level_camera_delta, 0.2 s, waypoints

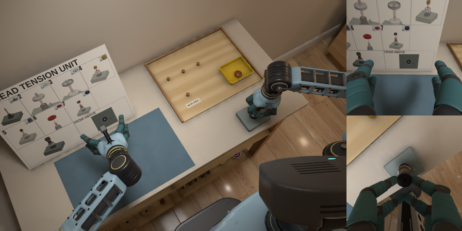R 296 960 458, 0 100 0, 100 0 -8, 21, tips 18 -18 131, 19 19 131, -19 6 127, -19 -6 127. L -219 911 360, -42 57 71, 86 0 51, 112, tips 19 66 131, 19 -66 131, -19 -66 131, -19 66 131. Base. Camera 1062, 0 91 42, 100 0 0

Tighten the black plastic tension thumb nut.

R490499504500565500485t500516494i500474489m500490495r500508496 L500500500 B500500500
